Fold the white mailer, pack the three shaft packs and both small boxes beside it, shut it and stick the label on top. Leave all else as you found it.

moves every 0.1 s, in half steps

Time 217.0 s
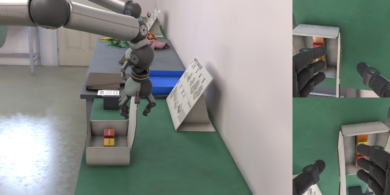C521 R496629557493595531400494493049t500466645i523532646m500532646r477532646e438535500 L492629645497595469600505506048t500533645i523468647m500468647r477468647e426536692

R495552516 L495552482
R494550517 L496550481
R493536513 L495538487500498500500
R497520506 L495522491
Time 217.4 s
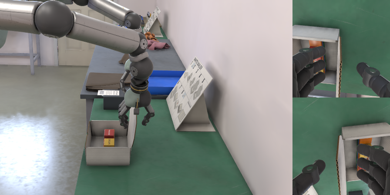C521 R496640561492595531400494493049t500466645i523532646m500532646r477532646e440541503 L492640642496595469600506507048t500533645i523468647m500468647r477468647e428542689

R497508502
L496500497
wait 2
Rt500502500i500499500m500499500r500499500 Lt500498500i500502500m500502500r500502500
Rt500505500i500495500m500496500r500495500 Lt500495500i500506500m500506500r500505500
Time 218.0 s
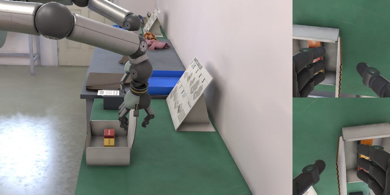C521 R496641561493595531400494493048t500466645i523532646m500532646r477532646e440542503 L492641641497595469600506507047t500533645i523468647m500468647r477468647e428543689

Rt500505500
R496498500t500505500i500495500m500496500r500495500 Lt500495500i500506500m500506500r500505500
Rt500505500i500495500m500496500r500495500 Lt500495500i500506500m500506500r500505500
Rt500505500i500495500m500496500r500495500 Lt500495500i500506500m500506500r500505500
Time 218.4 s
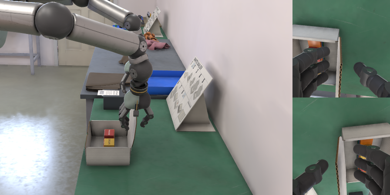C521 R496641561493595531400494493039t500471645i523527646m500528646r477526646e440542503 L492641641497595469600506507036t500528645i523475647m500475647r477473647e428543689

Rt500505500i500495500m500496500r500495500 Lt500495500i500506500m500506500r500505500
Rt500505500i500495500m500496500r500496500 Lt500495500i500506500m500506500r500505500
Rt500505500i500495500m500496500r500496500 Lt500495500i500506500m500506500r500505500
Rt500505500i500495500m500496500r500496500 Lt500495500i500506500m500506500r500505500
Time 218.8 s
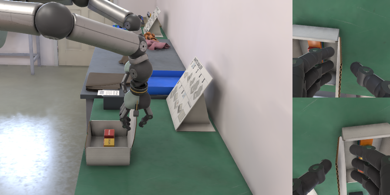C521 R496641561493595531400494493029t500476645i523521646m500523646r477521646e440542503 L492641641497595469600506507023t500523645i523482647m500482647r477479647e428543689

Rt500505500i500495500m500496500r500496500 Lt500495500i500506500m500506500r500505500
Rt500505500i500495500m500496500r500496500 Lt500495500i500506500m500506500r500505500
Rt500505500i500495500m500496500r500496500 Lt500495500i500506500m500506500r500505500
Rt500505500i500495500m500496500r500496500 Lt500495500i500506500m500506500r500505500
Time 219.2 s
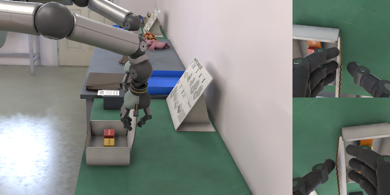C521 R496641561493595531400494493019t500482645i523515646m500519646r477517646e440542503 L492641641497595469600506507011t500518645i523488647m500488647r477485647e428543689

Rt500505500i500495500m500496500r500496500 Lt500495500i500506499m500506499r500505500
Rt500505500i500495500m500496500r500496500 Lt500495500i500506499m500506499r500505500
Rt500505500i500495500m500496500r500496500 Lt500495500m500502499r500505500
Rt500500499i500495500m500496500r500495500 Lt500495500r500505500
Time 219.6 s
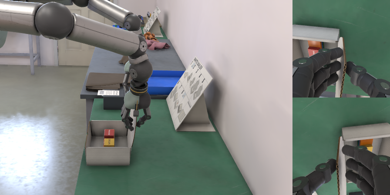C521 R496641561493595531400494493010t500486645i523510647m500514646r477512646e440542503 L492641641497595469600506507002t500512645i523494647m500493647r477490647e428543689

Rt500499499i500495500m500496500r500495500 Lt500495500i500501500r500505500
Rt500498500i500496500m500496500r500495500 Lt500496498i500503499m500504499r500502499
Ri500497500m500496500r500495500 Lt500487493i500508496m500509496r500507496
Rm500496500r500496500 Lt500479487i500514493m500514494r500512494
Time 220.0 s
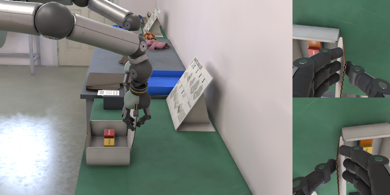C521 R496641561493595531400494493007t500485645i523505647m500510646r477507647e440542503 L492641641497595469600506507000t500510645i523494647m500493647r477492647e428543689

Rm500496500 Lt500477486i500515493m500514494r500513494
Rm500496500
Rt500502499m500501500 Lm500514494
Rt500511496i500494498m500497499r500495498
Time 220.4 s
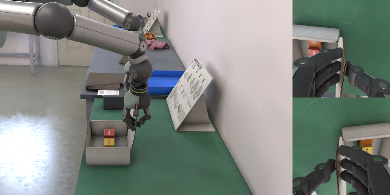C521 R496641561493595531400494493004t500485645i523505647m500507646r477504646e440542503 L492641641497595469600506507000t500509644i523495646m500494646r477493646e428543689

Rt500520490i500489495m500492496r500490495
Rt500526486i500486493m500488494r500487493
Rt500523487
Ri500485493m500491496r500487494
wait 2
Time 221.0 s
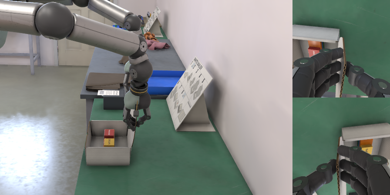C521 R496641561492595531400494493000t500488644i523503646m500504645r477503646e440542503 L492641641497595469600506507000t500509644i523495646m500494646r477493646e428543689

R491496500499508498500 L493498499501490497500
R483496503499520498500 L485498497501478497500
R470498503500538496500 L471498493501462497500
R462498505499554494500e474512441 L462500489502446495500e469514552
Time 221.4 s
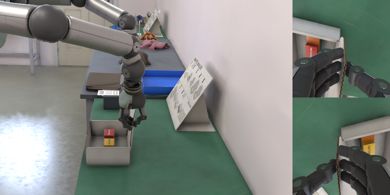C521 R492641561501595530401496514000t500488644i523503646m500503645r477503646e437543497 L488641641505595470596504528000t500509644i523496646m500495646r477493646e425544695

R456500507501564493500e472514447 L457500485502436495500e465512552
R457500508501568493500 L456502483501434493500
R461502513501570493500 L460504479499432494500
R467502514502568495500 L467504477499432494500
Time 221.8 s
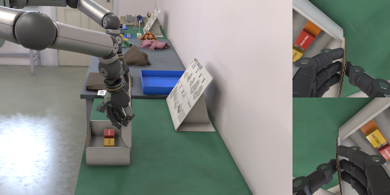C521 R484641564520595525420501561000t500488644i523502646m500504645r477504646e432546487 L481641638523595478571499571000t500510644i523496646m500495646r477493646e417547705

R470504517503568494500i500488493r500485492 L469506474499432494500
R473504517503568494500 L473506472497432495500
R476504518503566494500e519512533 L475506473497434495500e522514469
R479504519504568495500e525508548 L479508471497432495500
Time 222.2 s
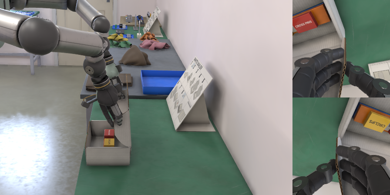C521 R479642568534593514459502591000t500488644i523501646m500504645r477505646e433550489 L477642633536593491528498596000t500510644i523496646m500495646r477493646e419551703

R484504520504570495500 L483506470498432497500
R487504521505568497500 L486506471496434497500
R484508516504556495500t500522488i500490495r500482491 L484512475496446493500
R476514511504542491500e519506551 L475518480499460489500e524512452
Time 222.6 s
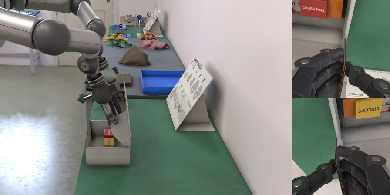C521 R476643572541591500502499600000t500489644i523501645m500504645r477506646e438553501 L474643629542591505483502599000t500510644i523496646m500495646r477494646e425554693

R467524502505526484500e513500536 L464528486500476484500e514512467
R465530495502510478500e505512518 L458534491502492478500
R462538489501500477500e497530506 L457542497503502477500
R466542489501496477500 L460548497504506479500
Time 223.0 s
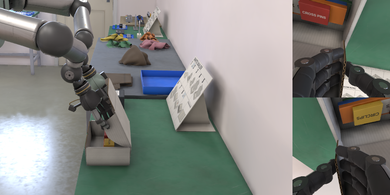C521 R468649573557582500507496600000t500488644i523501645m500504645r477505646e440556506 L467648627556582508479505598000t500510644i523496647m500495646r477494645e426558689

R470546487499494478500e487550493 L462552498506508478500
R475546489499496478500 L468552500504506479500
R483538491499498482500 L475544500503504485500i500514492r500510496
R491526491499500489500 L485534502502502492500
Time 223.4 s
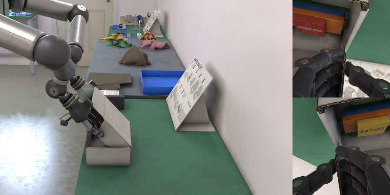C521 R463657572569572502502496600000t500488644i523501645m500504645r477505646e438565507 L462656627569572508483505598000t500510644i523495647m500495646r477494645e424565689

R498514492 L491522500
L496514500501502502500
R503502494501502502500
hold
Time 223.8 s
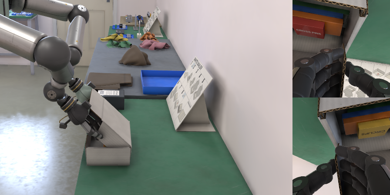C521 R462658572570571502502496600000t500488644i523500645m500504645r477505646e438566507 L461657627570571507484505599000t500510644i523496646m500495646r477494645e425565689

hold
Lt500483491i500511494m500510495r500507497
Lt500494497i500504498m500503498r500503499
Lt500501500i500499500m500499500r500499500
hold
Li500499500m500499500r500499500
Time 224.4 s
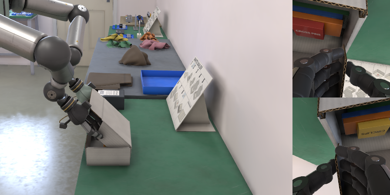C521 R463658572570571502502496600000t500489644i523500645m500504645r477505646e438566507 L461658627570572507484505599000t500512644i523495646m500494646r477492646e425565689

Lt500500499i500498500m500499500
Lt500502500i500496500m500497500r500498500
Lt500507500i500491500m500491500r500493500
Rt500522489i500492496m500491495 Lt500513500i500487500m500487500r500488500
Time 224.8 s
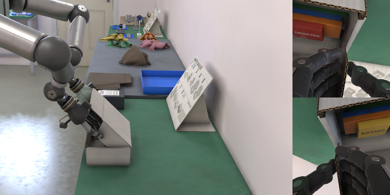C521 R463658572570571502502496600000t500489644i523500645m500504645r477505646e438566507 L461658628569572507484505599006t500515644i523491646m500491646r477490646e425565689

Lt500517500i500485500m500486500r500487501
Lt500512501i500487501m500488501r500489501
Lt500505500i500492500
Lr500496500
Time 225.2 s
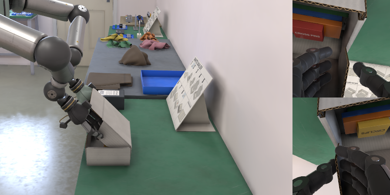C521 R463658572570571502502496600000t500489644i523500645m500504645r477505646e438566507 L461659627569572507484505599034t500528645i523476647m500476647r477477646e425565689

Lt500499500
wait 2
L497498499
L488494500502502499500
L475486500503504501500
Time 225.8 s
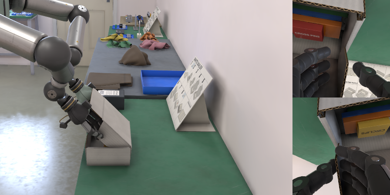C521 R463658571570571502502496600000t500489644i523500645m500504645r477505646e438566507 L460658628569572507485505599034t500527645i523475646m500475647r477475646e424566689

L455476502502510503500
L446472505498512505500e491480528
L459478514491510508500e498432533
Re501494497 L479486519484506512500e491406546
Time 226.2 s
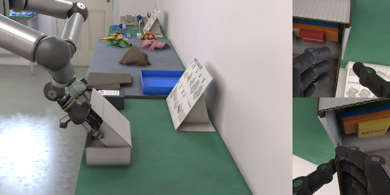C521 R463658572570571502502496600000t500489644i523500645m500504645r477505646e437567507 L451654629567575500492506599034t500527645i523475646m500475647r477475646e422561695

L490488519481504515500e471420560
L491488517478504514500e454448565
L491490517475504516500
L495490528463504523500
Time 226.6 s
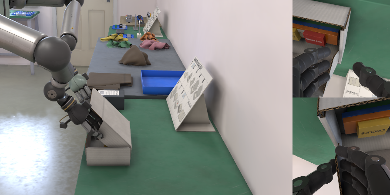C521 R463658572570571502502496600000t500489644i523500645m500504645r477505646e437567507 L448652633557581487493521598034t500527645i523475646m500475647r477475646e414548709

L501490538446504535500e376484606
Rm500490495r500481491 L502488545436506538500e359510600
L504488544433506540500e380534567
L504488539434506542500e416542538
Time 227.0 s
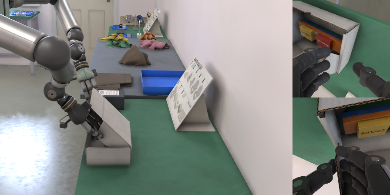C521 R463658572570571502502496600000t500489644i523501645m500504645r477505646e438566507 L448650641534580450486557581034t500527645i523475646m500475647r477475646e388549728

L509482525433506544500e463542512
L514476508428506547500e509540491
L518472495424506549500e535548476
L520470487421506551500e546570463
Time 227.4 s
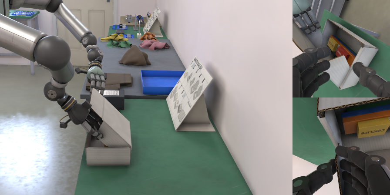C521 R463658572570571502502496600000t500489644i523501645m500504645r477505646e438566507 L450644644507550413463582544034t500527645i523475646m500475647r477475646e387558728

L519472480423506550500e540594452
L516472475423506550500
L512480468437504540500
L507488459456502527500
